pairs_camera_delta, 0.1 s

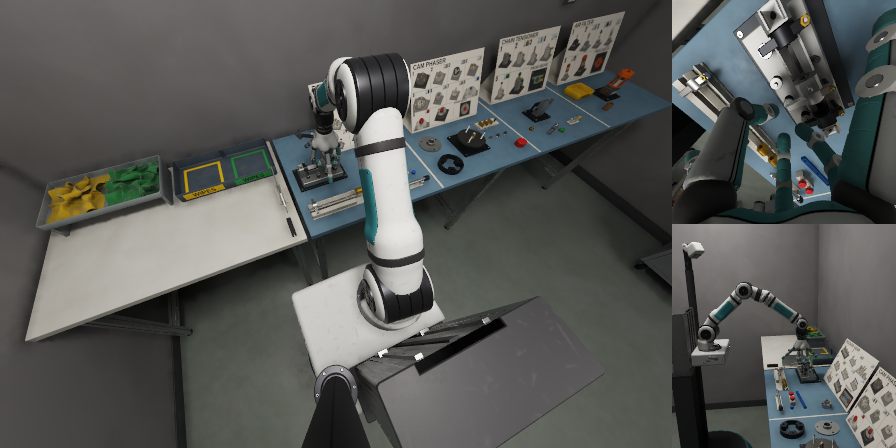R -39 -253 915, 1 53 85, 89 -40 24, 30, tips 0 -23 147, 113 -37 129, 13 18 147, -14 18 147, -113 -37 129. Base. Camera 783, 0 -50 -87

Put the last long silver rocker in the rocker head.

position x=-1 y=+7 z=-18 rotation rx=-0.5 ry=-6.5 rz=-10.3 grip=+1 thumb thumb_x=+0 thumb_y=+0 thumb_z=+0 index index_x=+0 index_y=+0 index_z=+0 middle middle_x=+0 middle_y=+0 middle_z=+0 ring ring_x=+0 ring_y=+0 ring_z=+0 little little_x=+0 little_y=+0 little_z=+0 | base forward=+0 left=+0 turn_left=+0.0
